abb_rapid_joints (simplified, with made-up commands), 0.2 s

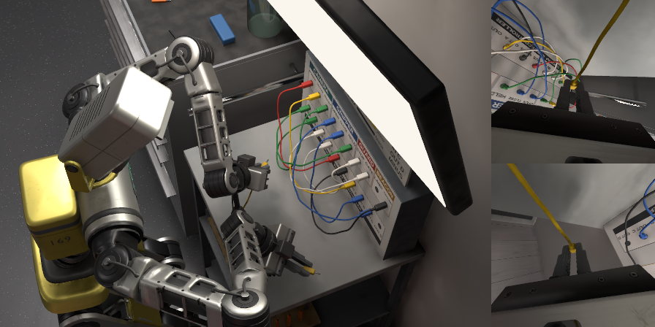R joints 115 45 -128 133 -136 87 -46, 447 -243 95, 66 -35 -66, 58 80 15, 12. L joints 122 -7 -114 104 -94 96 -24, 420 14 155, 60 47 -65, -73 66 -19, 12. Torso joints 327. Base. Camera 123 -915 1603, 15 54 -83, 96 -28 -1
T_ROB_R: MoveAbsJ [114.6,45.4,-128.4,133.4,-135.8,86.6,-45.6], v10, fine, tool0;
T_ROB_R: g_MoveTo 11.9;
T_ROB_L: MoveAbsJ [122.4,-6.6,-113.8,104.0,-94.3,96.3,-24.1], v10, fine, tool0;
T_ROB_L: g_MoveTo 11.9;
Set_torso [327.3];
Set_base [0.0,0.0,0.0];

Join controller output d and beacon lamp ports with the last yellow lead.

T_ROB_R: MoveAbsJ [114.8,56.3,-127.5,136.4,-142.0,79.5,-56.9], v300, fine, tool0;
T_ROB_R: g_MoveTo 0.0;
T_ROB_L: MoveAbsJ [124.1,-9.6,-110.2,100.6,-97.3,93.6,-29.9], v300, fine, tool0;
T_ROB_L: g_MoveTo 0.0;
Set_torso [326.0];
Set_base [0.1,0.0,0.0];
